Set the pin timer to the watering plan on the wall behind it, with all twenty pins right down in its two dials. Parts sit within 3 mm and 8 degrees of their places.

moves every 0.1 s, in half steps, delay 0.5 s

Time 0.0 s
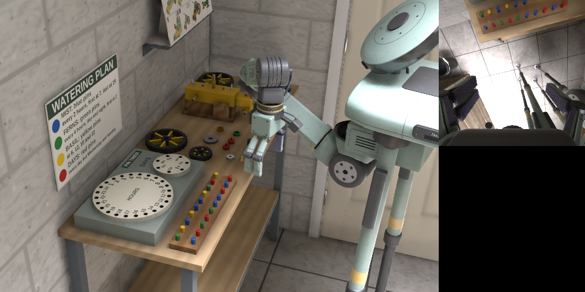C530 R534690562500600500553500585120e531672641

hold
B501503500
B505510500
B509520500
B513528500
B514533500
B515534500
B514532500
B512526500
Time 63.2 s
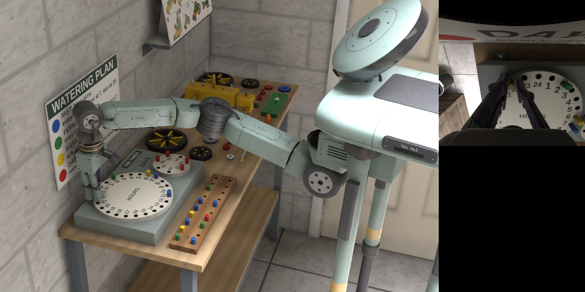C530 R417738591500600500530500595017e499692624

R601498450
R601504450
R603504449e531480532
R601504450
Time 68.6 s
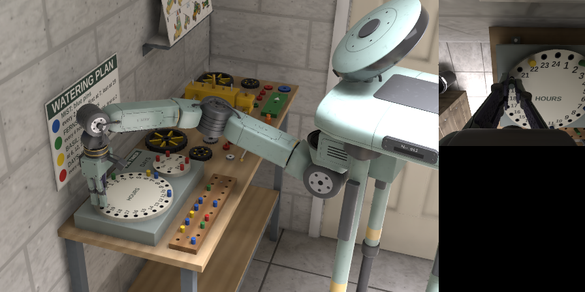C530 R423734579500600500530500595011e499691624

R500500500
hold
R500500500500500500510
R500500500500500500506
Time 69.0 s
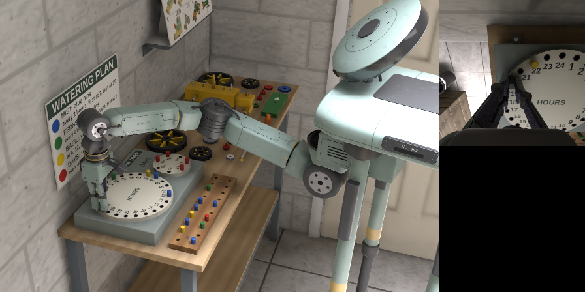C530 R423737579500600500530500595011e499693625

hold
hold
R500498500
R500482500
R504466498500500500504
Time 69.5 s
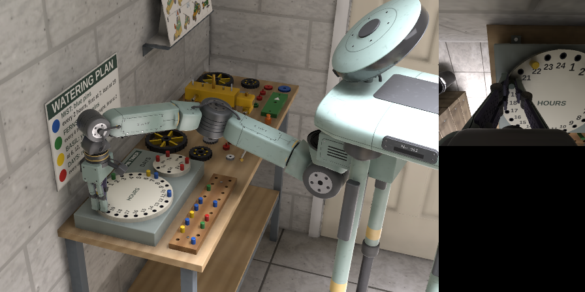C530 R423738579500600500530500595015e499693625

R522454493
R546454487
R572470478
R593492469
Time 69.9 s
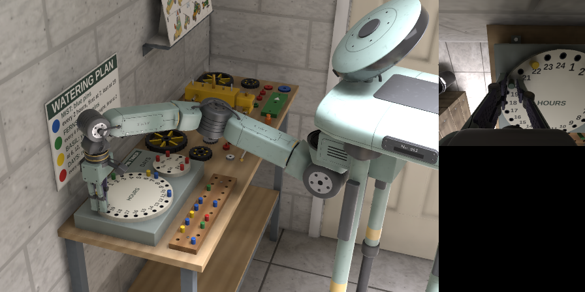C530 R423737579500600500530500595017e499693625

R603510467
R604516466
R605520467
R607520465
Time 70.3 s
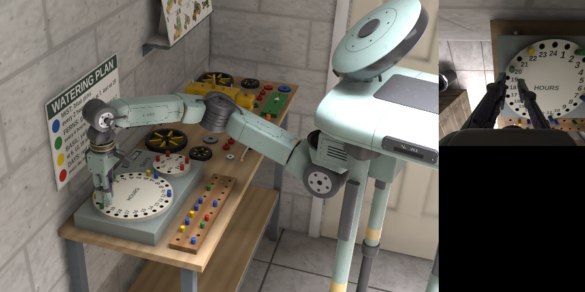C530 R430728577499600500530500595022e501689626

R605522467e522492527
R605522464e520488520
R601526466e514494515
R597532468
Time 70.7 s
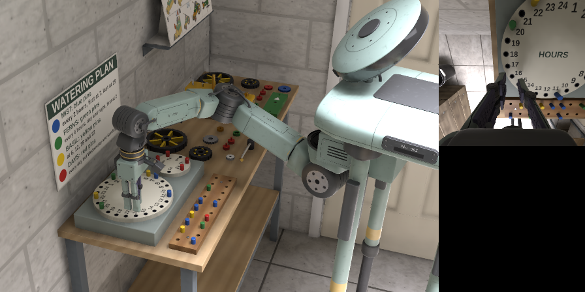C530 R451730570499600500530500595022e508686636

R579542473
R558552482
R533552489
R511544496
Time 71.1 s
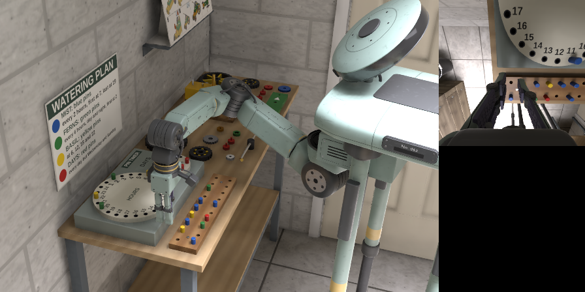C530 R473735562499600500530500595022e512685642

R501526498
R500514500
hold
hold
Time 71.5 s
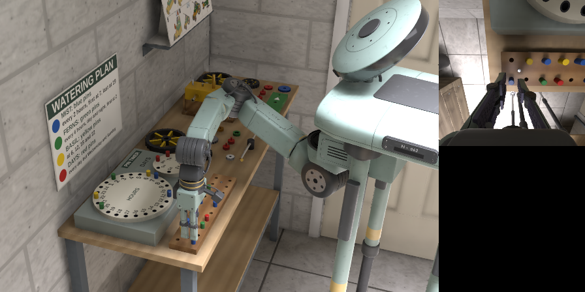C530 R488744557499600501530500595022e513685644

hold
R498500499500500500478
hold
R500500500
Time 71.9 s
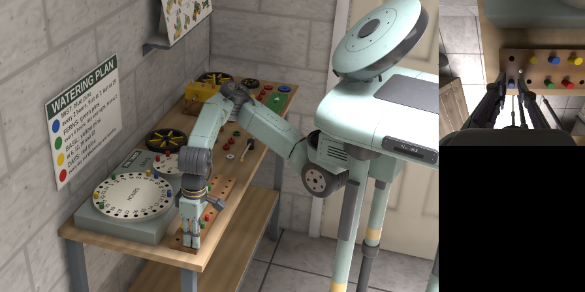C530 R489749557500600500530500595022e512688644

hold
hold
hold
R500492500
R500476500
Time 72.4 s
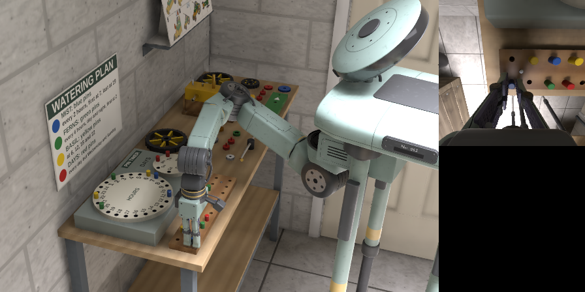C530 R488749557500600500530500595012e512688644

R493458502
R482442506
R458436511
R433446519
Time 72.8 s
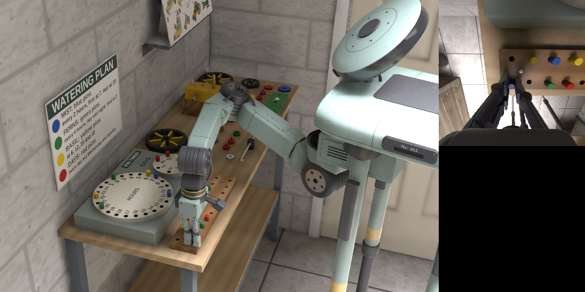C530 R488749557500600500530500595010e512688644

R415462525
R408478526
R405488527
R404492525
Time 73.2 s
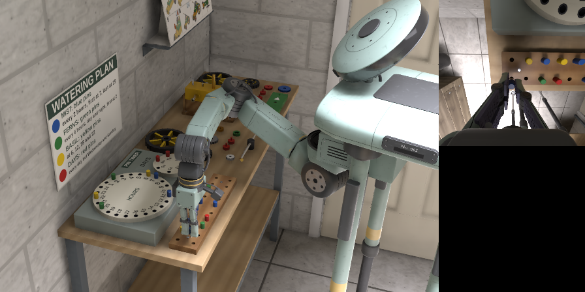C530 R486739558500600500530500595010e513685644

R403494527
R403494527
R403494527
R403494527
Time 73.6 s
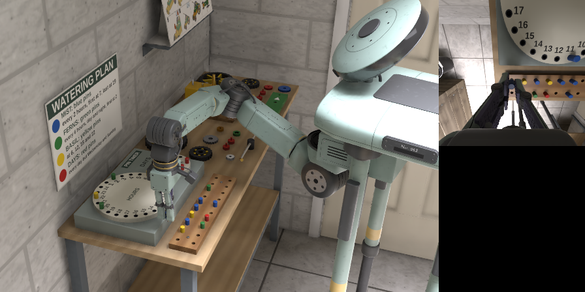C530 R468732563501600500530500595010e512684641

R408498526
R421508521
R443516514
R472520508
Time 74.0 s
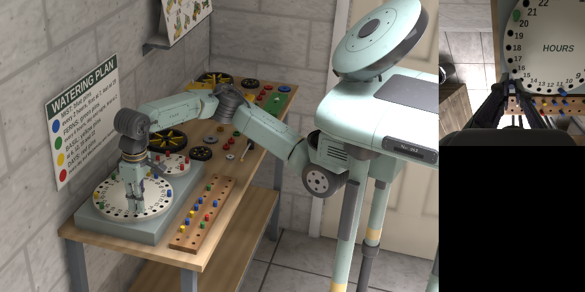C530 R448730569501600500530500595010e507686636

R492518503
R500510500
hold
hold
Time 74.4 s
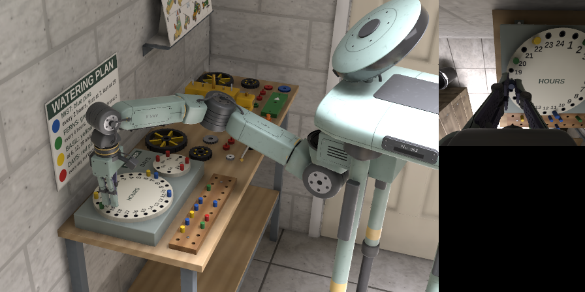C530 R430730574501600500530500595010e502688627

R500504500
R501508498
R501514498
R500516500
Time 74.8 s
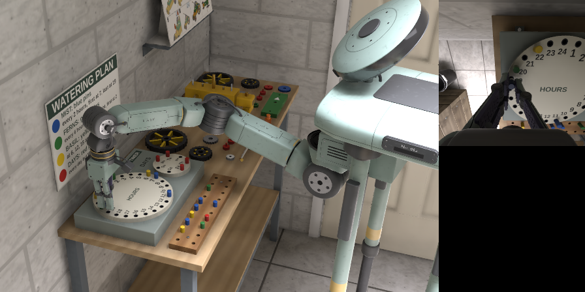C530 R428733575500600500530500595010e501690626

R500518500
R500518500
hold
hold
hold
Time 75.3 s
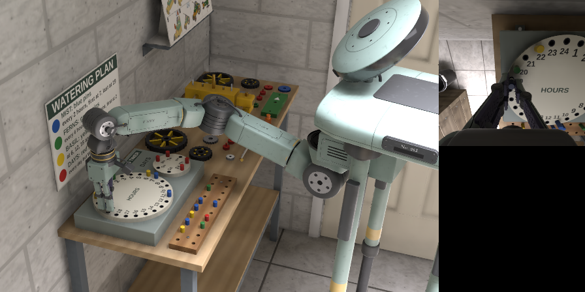C530 R428735574500600500530500595010e500691626

R500502500500500500510
R500502500500500500507
R500500500
hold
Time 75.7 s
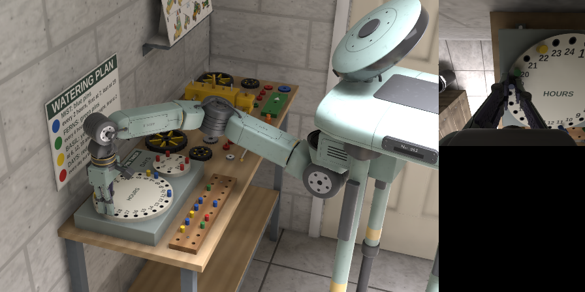C530 R428738574500600500530500595010e500692627

R500490500500500500505
R500474500
R510456498
R528446495500498500500
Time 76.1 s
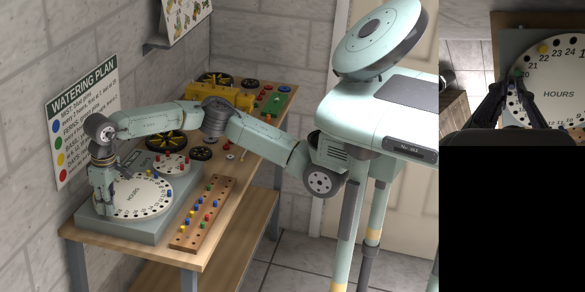C530 R428738574500600500530500595017e500693627

R556458496500496500500
R583482493500496500500
R600504491500496500500
R605514488498496499500
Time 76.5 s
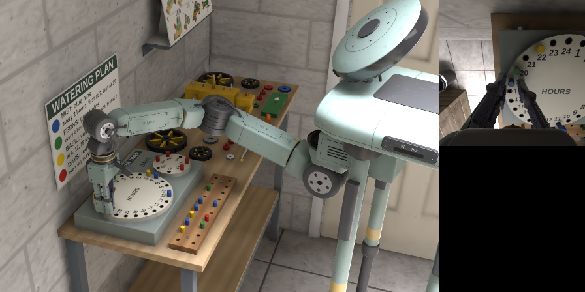C530 R428734574500600500530500595022e500691626

R607518489500496497500
R607520489500496497500e536494547
R604524490500496497500
R601534490500496497500
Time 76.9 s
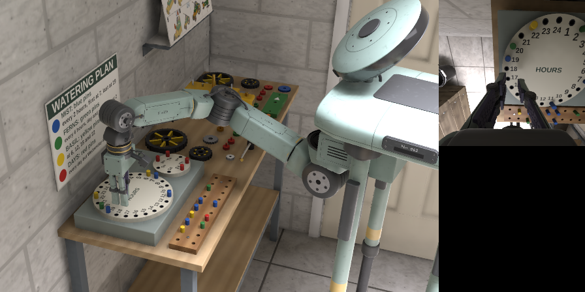C530 R442728573499600500528500596022e505687632

R584548491500496497500
R558564494498496499500
R530566496
R511558499
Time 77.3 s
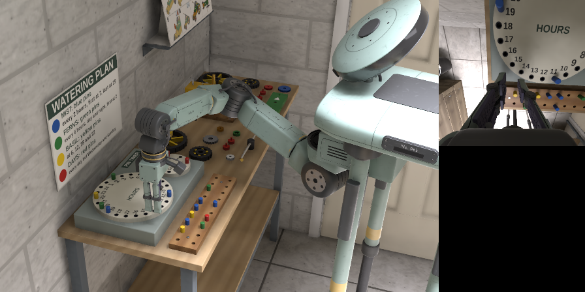C530 R464731571499600500525500597022e513686644

R501536498
R500518500
R500508500
hold
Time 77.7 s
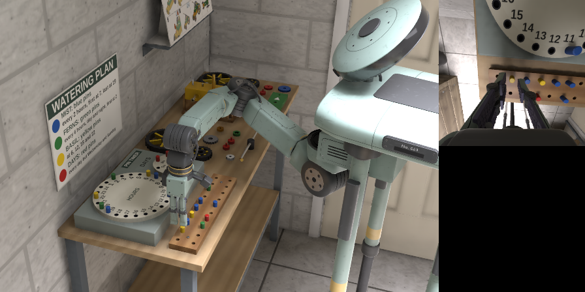C530 R480742569499600500522500598022e518688650

hold
hold
R500500500500500500478
hold
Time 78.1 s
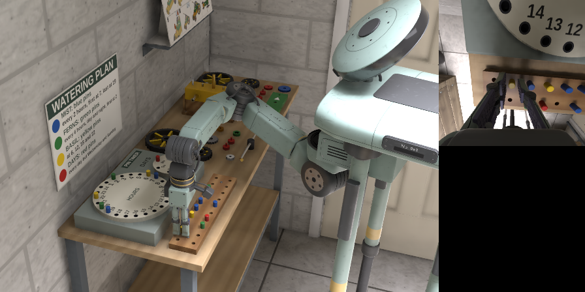C530 R480749569499600500522500598022e517692652

hold
hold
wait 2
R500492500
R500476500
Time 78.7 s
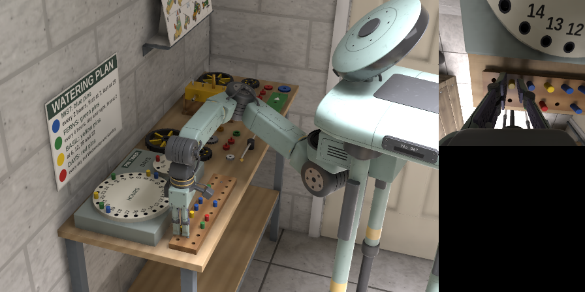C530 R480749569500600500522500598016e517692652

R496456499
R489438501
R470430501
R449438504
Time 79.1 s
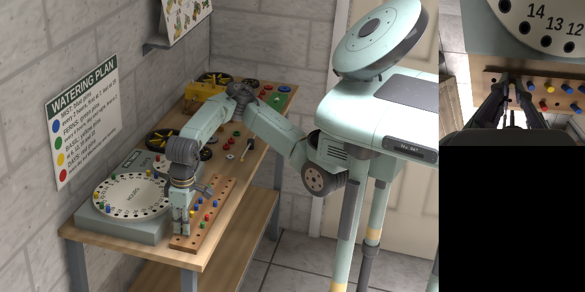C530 R480749569500600500522500598011e517692652

R428452504
R418470503
R412484503
R408492505
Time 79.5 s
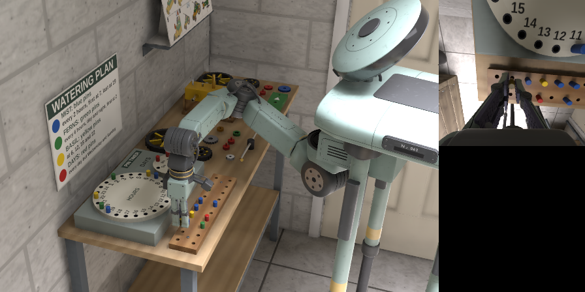C530 R479740569499600500522500598010e518689651

R408498505
R408500505
R414506505
R422514504
